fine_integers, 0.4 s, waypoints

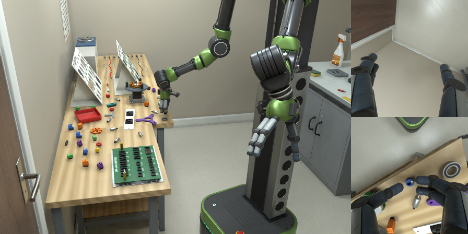R 356 -401 816, 0 -1 -100, 65 76 0, 22, tips 0 -20 129, 12 19 131, -12 19 131. L 532 686 1184, 33 34 -88, -94 6 -33, 126, tips 0 75 145, 12 -74 147, -12 -74 147. Base. Camera 1101 1258 1654, -40 -81 -43, -90 44 1
35592,-40132,81613,10822,29470,-82,2195,0,-1997,12945,1152,1916,13089,-1151,1899,13090,53183,68619,118394,-18664,18697,108,12610,0,7519,14543,1152,-7409,14653,-1151,-7409,14653,0,0,0

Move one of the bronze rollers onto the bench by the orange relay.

35806,-40131,85823,10938,29427,-86,2217,0,-2151,12942,1152,2072,13085,-1151,2055,13086,53167,68630,118395,-18656,18693,120,12610,0,7519,14543,1152,-7410,14652,-1152,-7410,14652,0,1,0
